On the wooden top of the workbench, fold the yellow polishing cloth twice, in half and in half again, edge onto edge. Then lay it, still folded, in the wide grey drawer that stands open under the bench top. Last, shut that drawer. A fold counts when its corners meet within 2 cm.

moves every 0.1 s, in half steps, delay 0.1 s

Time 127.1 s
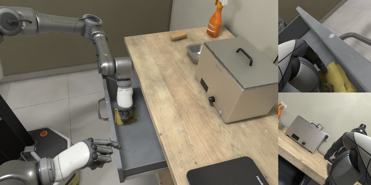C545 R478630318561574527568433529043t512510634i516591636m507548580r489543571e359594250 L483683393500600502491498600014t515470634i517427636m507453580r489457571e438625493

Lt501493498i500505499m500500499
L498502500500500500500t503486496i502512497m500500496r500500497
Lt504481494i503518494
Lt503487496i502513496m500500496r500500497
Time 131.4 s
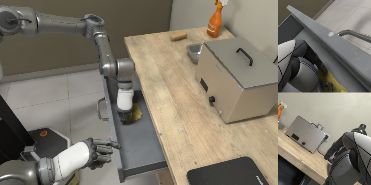C545 R478630318561574527568433529043t512510634i516591636m507548580r489543571e359594250 L483683394500600510499490600011t515469634i516430635m507453580r489457572e442623489

L493492505i499499501
L494500503502500500500i500502500
L496504502i501503499
L498508500
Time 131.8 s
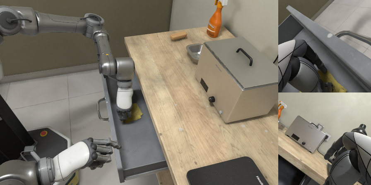C545 R478630318561574527568433529043t512510634i516591636m507548580r489543571e359594250 L482683394500599511499489599012t515469634i516428636m507453580r489457572e442622490

L498508500i500501500
L496506500
hold
L498506502
hold
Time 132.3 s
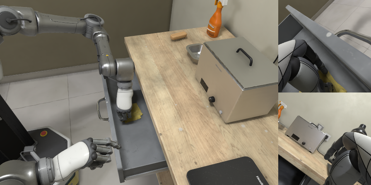C545 R478630318561574527568433529043t512510634i516591636m507548580r489543571e359594250 L482683394500599510499490599010t515469634i517431635m507453580r489457572e441623490

hold
L498498500500500500500i499498501
hold
Li499498501
hold
L498498500
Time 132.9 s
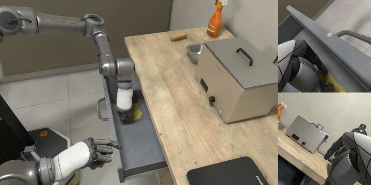C545 R478630318561574527568433529043t512510634i516591636m507548580r489543571e359594250 L482683394500600510499490600011t515469634i516431636m507453580r489457572e441623490

Li499498500
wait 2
Lt500501500i500497500
Lt499505500i499493499
Lt499508500i500488499
Lt499509500i500485499
